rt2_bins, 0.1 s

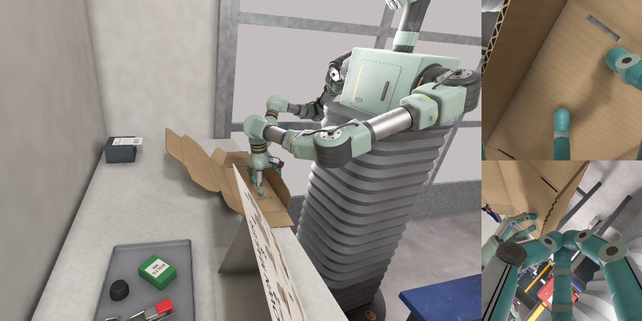R 309 -316 76, 47 60 -65, -88 31 -35, 0, tips 0 -6 148, 7 4 148, -6 4 147. L 416 -91 23, -22 3 -97, 57 82 -10, 85, tips 0 53 147, 48 -27 146, -38 -22 146. Base. Camera 861 666 549, -37 -82 -44, -92 37 8

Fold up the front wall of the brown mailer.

0 132 128 128 128 127 146 255 128 128 128 128 128 128 128 128 128 128 128 128 128 128 128 97 128 128 128 128 128 128 128 128 128 128 128 128
